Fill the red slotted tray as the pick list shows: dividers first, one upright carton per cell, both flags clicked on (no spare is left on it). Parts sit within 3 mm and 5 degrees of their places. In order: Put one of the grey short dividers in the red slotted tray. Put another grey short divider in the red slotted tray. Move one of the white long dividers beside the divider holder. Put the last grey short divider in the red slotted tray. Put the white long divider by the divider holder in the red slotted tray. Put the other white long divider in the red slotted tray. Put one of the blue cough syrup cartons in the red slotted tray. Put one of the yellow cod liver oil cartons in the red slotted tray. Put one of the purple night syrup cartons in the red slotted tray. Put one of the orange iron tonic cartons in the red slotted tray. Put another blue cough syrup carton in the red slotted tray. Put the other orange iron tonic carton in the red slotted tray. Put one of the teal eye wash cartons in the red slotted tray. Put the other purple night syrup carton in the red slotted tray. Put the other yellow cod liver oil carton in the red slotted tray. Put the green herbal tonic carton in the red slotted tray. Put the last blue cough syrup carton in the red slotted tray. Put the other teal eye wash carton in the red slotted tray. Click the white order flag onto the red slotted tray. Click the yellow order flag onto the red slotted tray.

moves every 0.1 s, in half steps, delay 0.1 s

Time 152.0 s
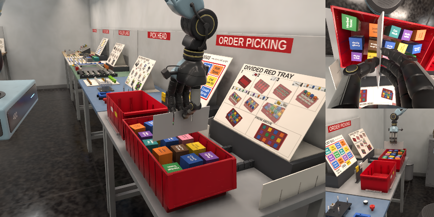C517 R516559443492599514451484586000t500489674i530509677m500509677r470509677e444414393

R448496615500494500500
R450498617500494500500
R451498619
R449498621500496500500
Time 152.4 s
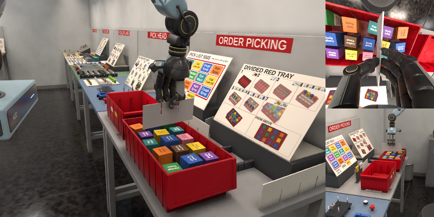C517 R505559467491599513448484584000t500489674i530509677m500509677r470509677e444413405

R449498621500494500500
R451500619500494500500
R452500616500496500500
R452502616500496500500
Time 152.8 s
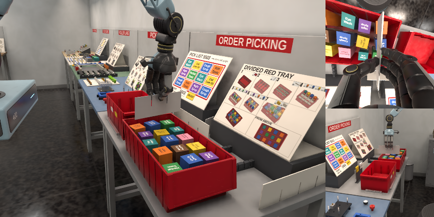C517 R497559488491599512445485582000t500489674i530509677m500509677r470509677e444414414

R450502617500496500500
R450504617499496498500
R448502617499496498500
R446502618500494500500
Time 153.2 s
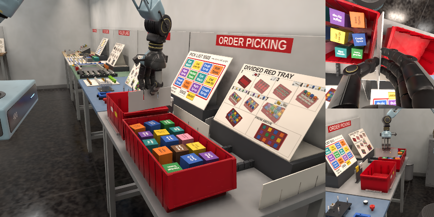C517 R487559511491599511443486581000t500489674i530509677m500509677r470509677e444416428

R446502618
R449504613502496499500
R451506602501496498500e488522571
R464516574
